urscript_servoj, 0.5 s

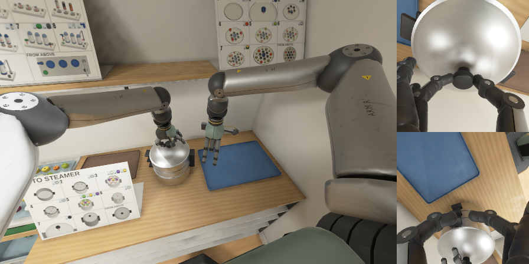R joints 119 38 -120 106 -73 18 6, 523 -219 293, 0 0 -100, -86 52 0, 15, tips 0 -17 129, 23 101 131, 0 16 131, -23 100 131. L joints 105 1 -113 70 -68 9 79, 645 -19 254, 23 0 -97, -14 99 -3, 26, tips 0 23 144, 23 -78 145, 0 -21 146, -23 -78 145. Torso joints 888. Base. Head -17 41. Camera 137 -26 762, 72 -22 -66, -30 -96 0
servoj([2.0796, 0.6611, -2.0962, 1.8558, -1.2683, 0.3225, 0.1099]) # right
rq_move(224) # right
set_thumb([0.000, -0.017, 0.129]) # right
set_index([0.023, 0.101, 0.131]) # right
set_middle([0.000, 0.016, 0.131]) # right
set_ring([-0.023, 0.100, 0.131]) # right
servoj([1.8264, 0.0123, -1.9701, 1.2280, -1.1952, 0.1490, 1.3809]) # left
rq_move(202) # left
set_thumb([0.000, 0.023, 0.144]) # left
set_index([0.023, -0.078, 0.145]) # left
set_middle([0.000, -0.021, 0.146]) # left
set_ring([-0.023, -0.078, 0.145]) # left
set_torso([0.888])
set_base([0.000, 0.000, 0.0000])
set_head([-0.3009, 0.7200])

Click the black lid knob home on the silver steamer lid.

servoj([2.0795, 0.6617, -2.0960, 1.8575, -1.2681, 0.3216, 0.1111]) # right
rq_move(225) # right
set_index([0.023, 0.103, 0.128]) # right
set_ring([-0.023, 0.103, 0.128]) # right
servoj([1.8318, 0.0163, -1.9659, 1.2335, -1.1994, 0.1503, 1.3818]) # left
rq_move(232) # left
set_thumb([0.000, -0.003, 0.133]) # left
set_middle([0.000, 0.018, 0.125]) # left
set_base([0.000, 0.000, 0.0001])
